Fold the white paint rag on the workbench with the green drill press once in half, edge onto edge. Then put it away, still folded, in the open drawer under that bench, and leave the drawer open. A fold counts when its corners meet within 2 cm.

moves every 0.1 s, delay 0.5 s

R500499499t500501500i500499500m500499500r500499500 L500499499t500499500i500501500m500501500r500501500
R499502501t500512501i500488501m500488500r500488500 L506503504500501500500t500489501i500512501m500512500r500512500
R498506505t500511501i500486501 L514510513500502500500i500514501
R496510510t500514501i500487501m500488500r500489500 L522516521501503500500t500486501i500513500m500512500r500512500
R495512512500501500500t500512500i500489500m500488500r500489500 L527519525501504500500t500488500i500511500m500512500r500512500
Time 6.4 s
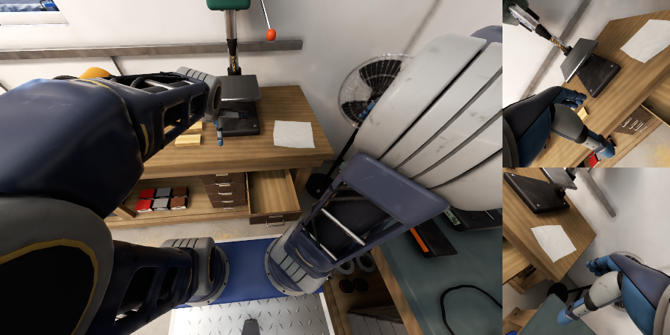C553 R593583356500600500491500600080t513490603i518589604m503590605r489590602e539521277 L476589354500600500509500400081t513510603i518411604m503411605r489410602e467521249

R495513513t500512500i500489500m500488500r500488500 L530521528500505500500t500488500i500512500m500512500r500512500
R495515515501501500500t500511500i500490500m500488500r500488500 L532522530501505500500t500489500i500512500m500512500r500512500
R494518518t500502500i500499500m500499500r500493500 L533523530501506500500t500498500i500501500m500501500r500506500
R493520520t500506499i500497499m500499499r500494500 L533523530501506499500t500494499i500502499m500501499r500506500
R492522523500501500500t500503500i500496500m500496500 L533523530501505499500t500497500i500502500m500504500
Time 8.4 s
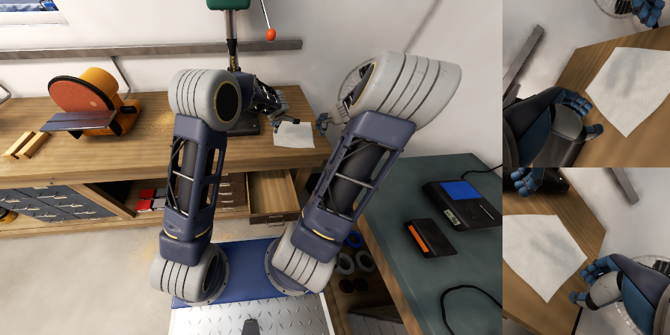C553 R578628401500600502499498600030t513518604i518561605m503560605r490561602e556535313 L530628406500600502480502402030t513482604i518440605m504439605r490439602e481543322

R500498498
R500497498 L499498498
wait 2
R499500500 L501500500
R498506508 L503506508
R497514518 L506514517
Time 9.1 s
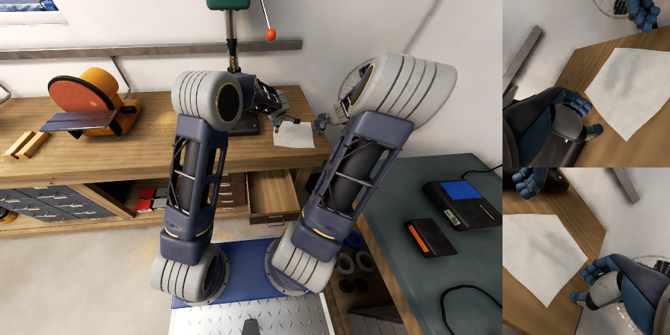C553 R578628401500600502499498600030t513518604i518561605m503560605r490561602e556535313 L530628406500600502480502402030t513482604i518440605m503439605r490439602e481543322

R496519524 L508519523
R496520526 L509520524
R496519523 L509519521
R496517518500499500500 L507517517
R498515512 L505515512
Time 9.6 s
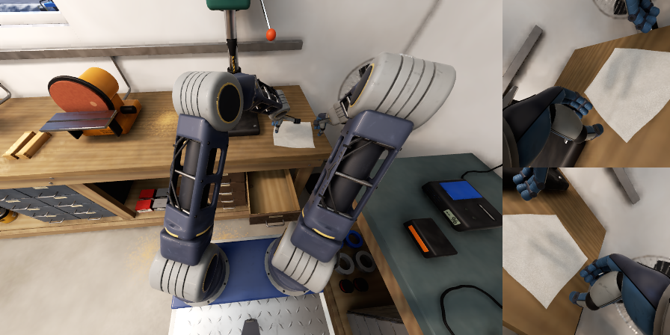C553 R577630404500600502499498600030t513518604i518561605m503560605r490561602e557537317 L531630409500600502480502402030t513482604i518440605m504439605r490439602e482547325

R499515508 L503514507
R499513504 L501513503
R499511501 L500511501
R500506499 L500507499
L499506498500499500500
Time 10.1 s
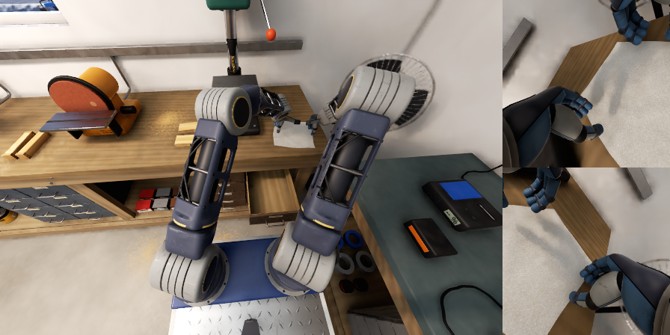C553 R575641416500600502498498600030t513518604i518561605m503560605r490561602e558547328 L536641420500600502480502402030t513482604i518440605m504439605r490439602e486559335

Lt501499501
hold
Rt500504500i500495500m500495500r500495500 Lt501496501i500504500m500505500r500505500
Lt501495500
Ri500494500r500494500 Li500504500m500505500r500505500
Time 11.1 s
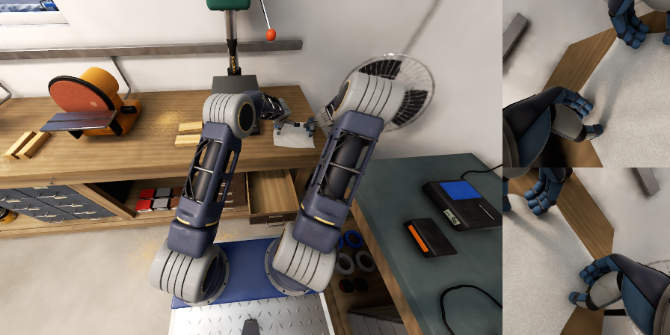C553 R575645419500600502499498600026t512518604i518557606m503556605r490557602e559549331 L536645422500600502480502402026t512482605i518443605m504444605r490443602e488562337

Ri500493499m500495500r500494500 Lt501496499i500504500m500505500r500506500
Rt500501500i500493499m500495500r500494500 Li500505500m500504500r500506500
Ri500494499m500495500r500494499 Li500505500m500504500r500506500
Ri500495499m500495500r500494499 Li500505500m500505500r500506500
Ri500496499m500495500 L499506499t501498500i500505500r500505499
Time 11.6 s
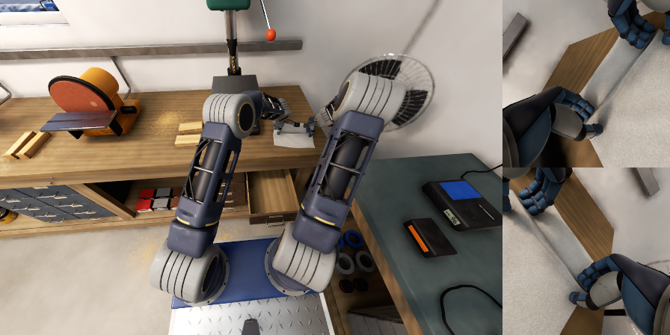C553 R575645419500600502499498600019t513517604i518550606m503549605r489548603e559549331 L536645422500600502480502402018t512480605i518449605m504451605r489451602e488562337

Ri500497499m500496500r500498500 Li500505499m500505500
Rt500506500i499500500m500501500 Li500506499m500504500
Rt501511498i499498499m500500499 Lt501494500i500501500m500500499
Rt501516497i499495498m500498499 Lt501490498i500502499m500500499
Lt502485497i499504498m500501499
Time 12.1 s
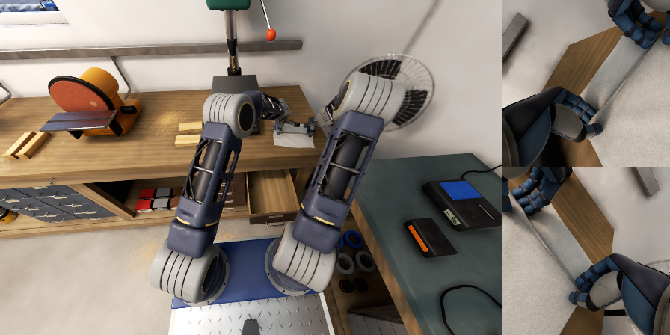C553 R575645419500600502499498600011t512517604i518541605m504541605r489539602e559549331 L536645422500600502480502402011t512480604i518455606m504457605r489459603e488562337

Lt502484496i499506497
Ri500496498 Li499504499
Rt501509498m500498499
Ri500495498 Lm500501500
Lt501490498i500505498m500502500
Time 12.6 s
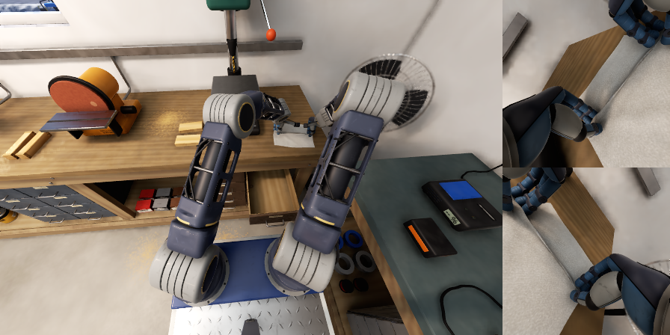C553 R575645419500600502499498600001t513525603i517537604m503538604r489538602e559549331 L537645422500600502480502402004t512477604i518460604m504461604r489462602e488562337

hold
R500502499t501510498m501497500 L498503499t501489498
R500495499i499495498 L498496499i500506497m500503499
R500486501 L498487500t501488497
R499477503t501510498 L499477502500499500500i499507497
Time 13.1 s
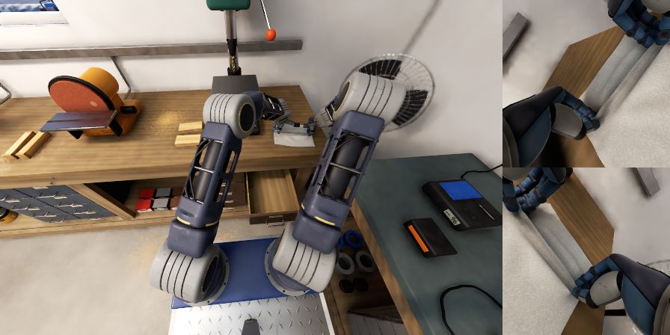C553 R575645419500600502499498600000t513526603i518538604m503537604r489538602e560549330 L537645422500600502480502402000t512473603i517461604m503462604r489462602e488562336

R499472506500498500500 L499471504500498500500
R499469511499496500500t501510497i499494497 L499469507500496500500
R499468515499495500500 L498469509499495500500
R499470516499495500500 L498470509499496500500i499508497
R499473515500496500500 L498472509499496500500
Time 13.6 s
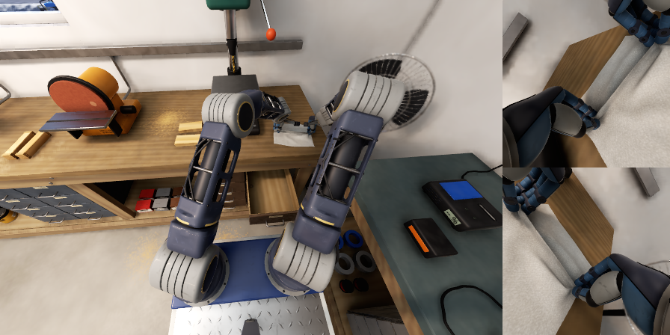C553 R575642419500600502499498600000t513527604i518538604m504537605r489538602e557547329 L536642422500600502481502402000t513471604i519460605m503463605r489462602e486560336

R499476513500496500500 L499476507499496500500
R499482509 L499482505500497500500t501488496
R499491504500499500500 L500491502
L500497500
R500499499
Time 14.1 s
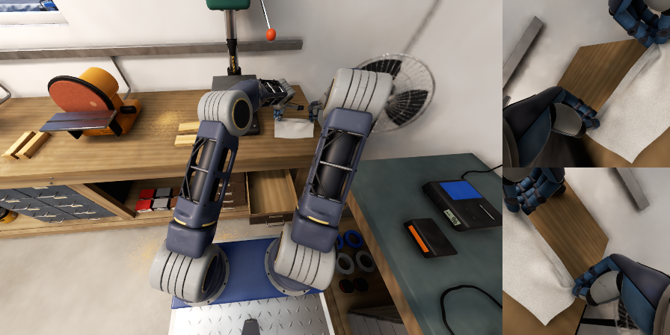C553 R575626427500600500491500600000t513528604i518539604m504537605r489538602e552547331 L535626427500600501488501401000t512472604i518461604m503463605r489462602e486560336

hold
hold
hold
hold
hold
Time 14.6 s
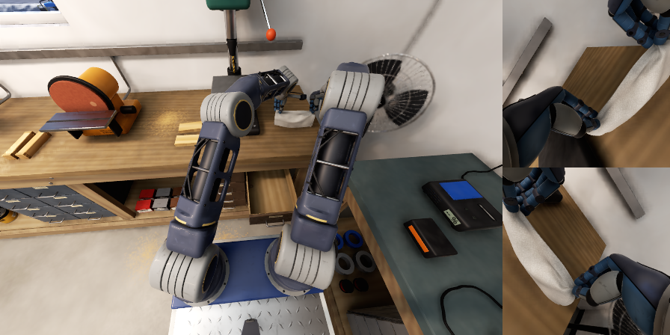C553 R574620430500600500488500599000t513528604i518539604m504537605r489538602e551548333 L535620429500600500491500400000t513472604i519462604m503463605r489462602e487561336

R500506493500499500500 L500506492500499500500
R501513487 L500513485e497492495
R502516482500498500500 L501516480500499500500e498489492
R501516479 L501517476500498500500e502487490
R502515475500498500500 L502515473500498500500
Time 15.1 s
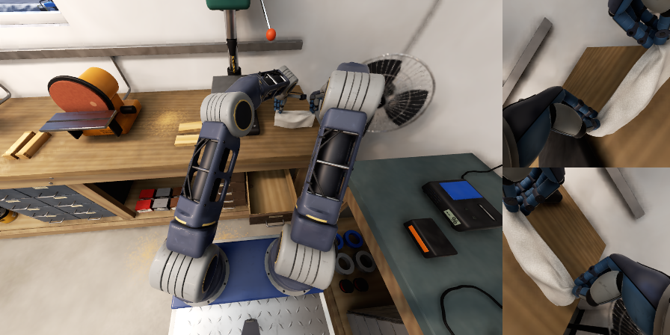C553 R574620430500600500488500599000t513528604i518539604m504537605r489538602e551548333 L535620429500600500491500400000t513472604i519462604m503463605r489462602e487561336

R502514473500498500500 L502514471500498500500
R502513473500498500500 L503513471500498500500
R501513474 L502513472500498500500
R501513475500499500500 L501513473
R502512476500498500500 L502512474500499500500
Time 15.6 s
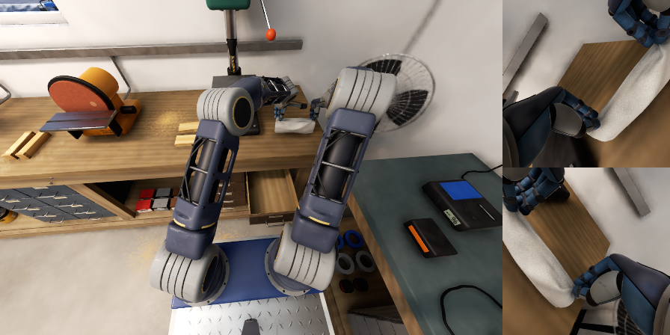C553 R575627422500600500485500599000t513528604i518539604m504537605r489538602e555545328 L536628420500600500494500400000t513472604i519462604m503463605r489462602e487554330

R502512477e508497491 L502512475
R502512478e508497491 L502512476500499500500
R502511480500499500500 L501511479
R501509483 L501509482500499500500
R500505490 L500505489
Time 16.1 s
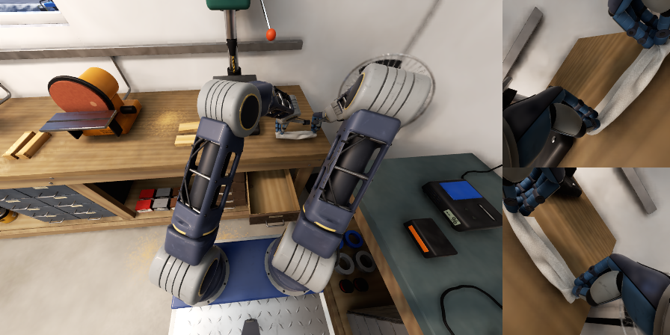C553 R576635408500600500482500598000t513528604i518539604m504537605r489538602e562541320 L537635405500600500497500400000t513472604i519462604m503463605r489462602e492547322

hold
hold
R499498499 L500498499
R500497499t500505499i499500500m499504500r499506501 L500497499t501493498i499500500m501496500r499495501
R500497499t500496500i500513502m499515501r499513501 Lt500502500i500488502m499485502r499488501
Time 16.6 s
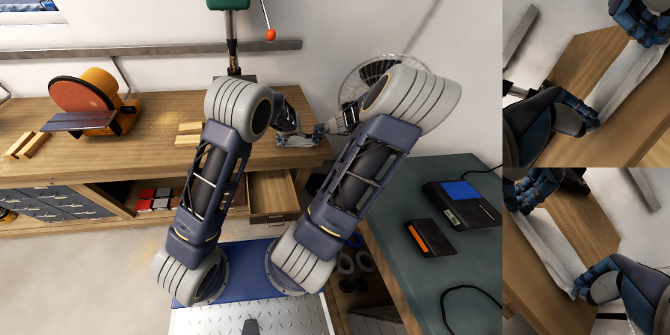C553 R577642398500600500480500598000t513528604i518539604m504537605r489538602e566541316 L538642395500600500499500400000t513472604i519462604m503463605r489462602e496545317

R500496498t499490501i500518502m499523502r499523502 L499496499t500509500i501480501m500481501r499482501
R500492496500499500500t500488501i500519500m500516500r500515500 L499491496500501500500t500511500i500480501m500482500r500482501
R501488494500497500500t500492501m500511499r502507499 L499487494500503500500i499486499m501489499r501489499
R502485493500496500500r501504498 L498485492500504500500t500504500i499493499r501494499
R503484493500497500500t500499500 L497485492500503500500
R502490495500498500500r500503500 L499491494500502500500m500499500
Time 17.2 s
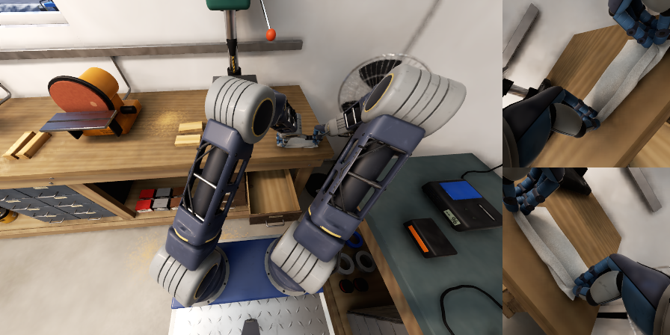C553 R577641398500600500480500598004t513528603i518544605m503545606r488546603e566540315 L538641394500600500499500400004t513472604i518457606m503454606r488454603e496545317

R500496497
L499499499
hold
R500500499
R499508499
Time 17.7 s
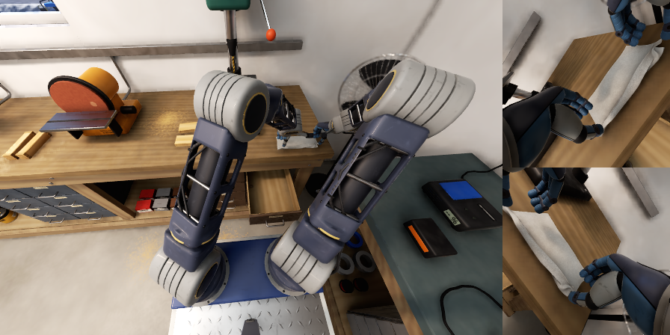C553 R579635395500600500476500597030t513518605i518560605m503560605r489560602e564537312 L538634391500600500494500400030t513482604i518440605m503440605r489439602e492540314

R497516500
R497519499
R497517499
R498511495
R499505491
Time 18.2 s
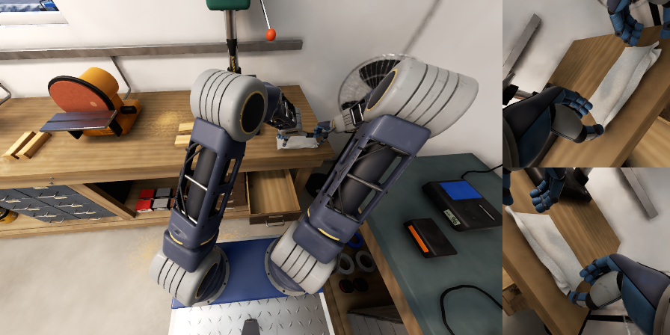C553 R578636395500600500475500597030t513518604i518560605m503561605r490561602e564538312 L538634391500600500493500400030t513482604i518439605m503440605r489439602e492540314

R500500489
R501498489
R500497490
R500494492
R500489497
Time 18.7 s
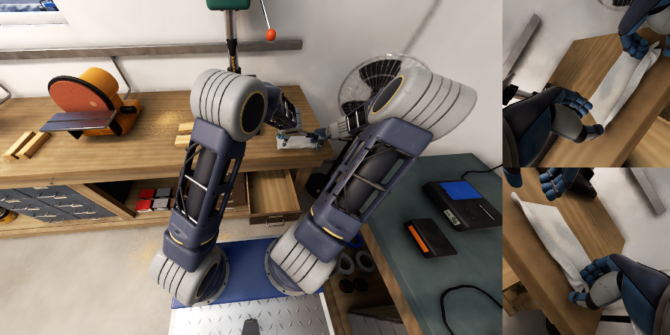C553 R577644393500600500475500597030t513518604i518560605m503561605r490561602e569541313 L538634391500600500493500400030t513482604i518439605m503440605r489439602e492540314

R500484502
R500481506
R502481507
R501488504
hold
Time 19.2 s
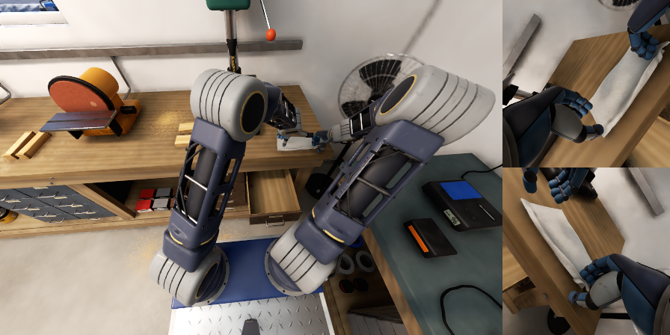C553 R578641390500600500475500597030t513518604i518560605m503561605r490561602e569538310 L538634391500600500493500400030t513482604i518439605m503440605r489439602e492540314

hold
R498508500502500500500 L504509496502500500500
R496517500503499500500 L508518494503499500500e517507499
R496519500503499500500 L508520494503499500500e517509500
R497517500 L504517496
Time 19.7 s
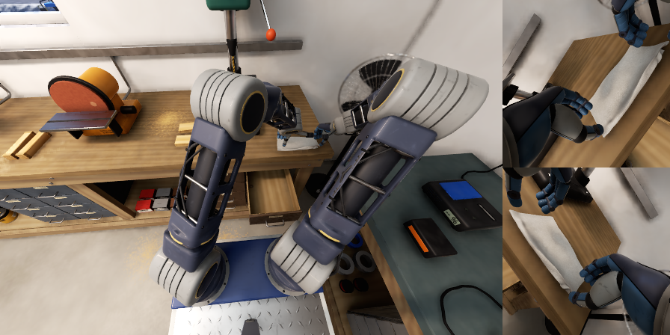C553 R578635392500600500475500597030t513518604i518560605m503561605r490561602e564536310 L538634391500600500493500400030t513482604i518439605m503440605r489439602e492540314

R498514499501500500500 L502515496501500500500
R499511499 L501511498
R500506499 L500506499
hold
R499503499
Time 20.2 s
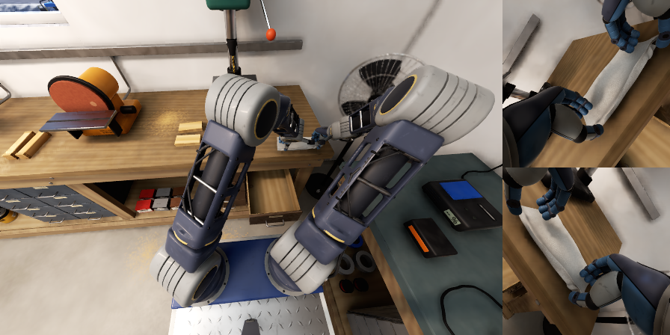C553 R577642393500600504474496597030t513518604i518560605m503561605r490561602e571540310 L540642390500600504494504400031t513482604i518439605m503440605r489439602e499543313

hold
Rt500505500i500496500m500495500r500495500 Lt501495500i500505500m500505500r500505500
R500503500 L499503500
R500503501i500496500m500495500r500495500 L499503501i500505500m500505500r500505500
R500503502i500496500m500495500r500495500 L499503502i500505500m500505500r500505500
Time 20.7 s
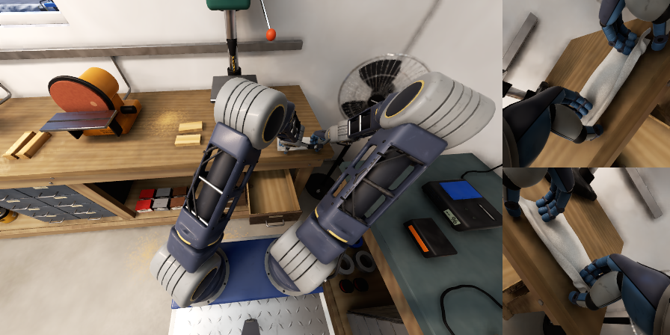C553 R577645393500600504474496597030t513518604i518560605m503561605r490561602e574542311 L541645390500600504494504400031t512482604i518439605m503440605r489439602e501544314

R499503502i500496500m500495500r500495500 L499504502i500505500m500505500r500505500
R499503502t499506500i500496500m500495500r500495500 L499504503t501494500i500505500m500505500r500505500
R499503503t499502500i500496500m500495500r500494500 Lt501498500i500506500m500505500r500505500
R500504503i500496500m500495500r500494500 L498504503i500506500m500505500r500505500
R500504502i500496500m500495500r500494500 L498504503i500506500m500505500r500505500
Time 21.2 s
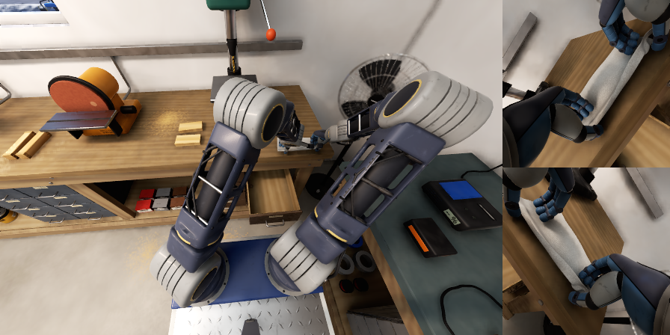C553 R576646391500600503475497597025t513517605i518556605m503555605r490555602e572543309 L540645388500600504493504400026t512483605i518445605m503445605r489445602e499545313

R500504502i500496500m500495500r500494500 Li500506500m500505500r500505500
R500504502i500496500m500495500r500494500 L498504502i500507499m500505500r500505500
R500504502i500496500m500494500r500494500 L498504503i500507498m500505500r500505500
R500504502t499507499i500495500m500495500r500495499 L498504503i500506498m500505500r500506500
R500504503i500495500m500495500 L498504503t500491499i500501500m500500499
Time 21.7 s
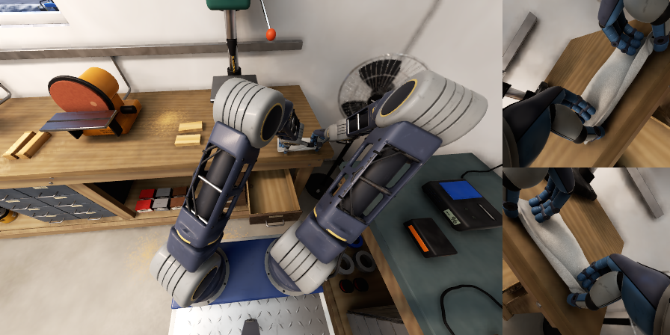C553 R576646392500600503475497597022t513514605i518549605m503547605r490546603e571543310 L540645389500600504493504400021t512487605i518453606m503453605r489453602e498546314

Ri500495499 Lt500485498i499502499m500500499
R500503502i500496499 L498504503t501480497i499504498m500501499
R500503502t500513499i499499500 Lt501479496i499506497m500503499
Rt500517498i499497499m500499499 L499503502t501483497i500503499m500504499
Rt501522497i499494498m501498499 Lt501486497
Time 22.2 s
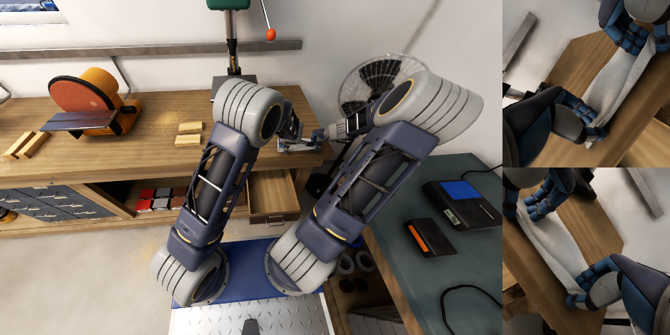C553 R576646394500600503475497597016t513512605i518542605m503539605r489539602e571543311 L540645390500600503493504400016t513489605i518461604m503460605r489461602e498546314

hold
Rt501514497i500496498 Lt501486497i499504498m501502500
Li499504498
R499503500i499495498 Lm500502500
Lm500502499
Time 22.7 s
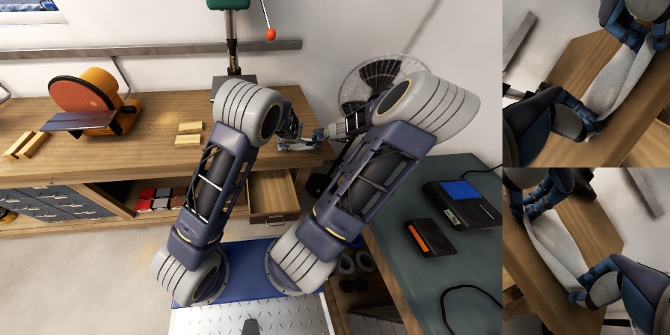C553 R576645397500600503474497597002t513522604i517537604m503536604r489538602e572543314 L541645393500600504494504400002t513478604i517465603m503462604r489462602e499546317

R499498498 L500499497t501487497
R500492495t500512497 L500492494m500502499
R501486488 L501485487
R501483479500500500500 L501483479500500500500
R502487469499500500500 L502488470499500500500t500488497
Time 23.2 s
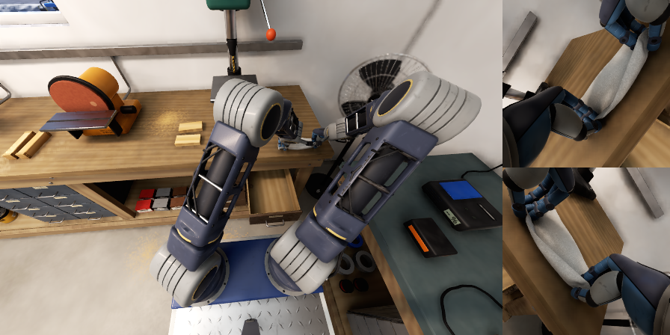C553 R577645397500600504474496597000t513525604i518537604m504536604r489538602e572543314 L541645393500600504494504400001t513476604i518463604m504463604r489462602e500546316

R503493462498501500500 L502494463498500500500
R500502458498501500500 L500502459498501500500
R494511457498500500500e503492479 L495511458498501500500
R492515466498500500500e508498485 L491515467498500500500
R491514482e514504491 L491514482
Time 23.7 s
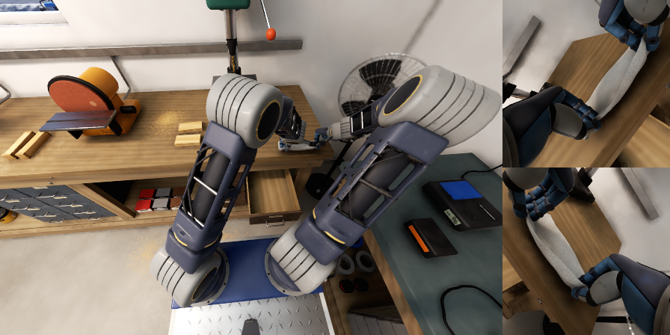C553 R577639388500600503474497597000t513525604i518537604m504536605r489538602e570537306 L541639384500600503495503400000t513475604i518462604m503463604r489462602e498540309

R491514492e519509495 L491513491
R491514494e526513493 L490513494
R490516493499500500500e539522486 L491513494
R489516492499499500500e559540474 L491513494
R485519491e570558471 L485520493
